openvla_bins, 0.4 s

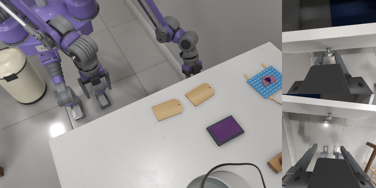R -169 -11 868, 4 52 85, -90 40 -20, 80. L 252 -22 1014, 24 82 52, -90 39 -20, 34. Camera 1435, -4 -52 -85

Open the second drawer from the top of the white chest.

128 128 128 128 128 128 255 100 80 158 133 126 129 0
